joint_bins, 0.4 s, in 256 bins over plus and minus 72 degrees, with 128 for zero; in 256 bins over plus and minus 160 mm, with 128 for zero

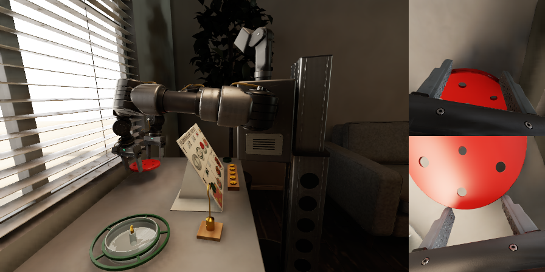R joints 101 8 -112 76 -63 17 80, 598 -54 90, 3 16 -99, 99 -15 0, 70. L joints 98 10 -109 67 -69 21 51, 620 99 90, -3 -16 -99, 99 -14 0, 71. Torso joints 582. Base. Camera 65 822 410, 27 -94 -20, -96 -27 -3

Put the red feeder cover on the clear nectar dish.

128 128 128 128 128 128 128 162 128 128 128 128 128 128 128 163 128 127 128 130
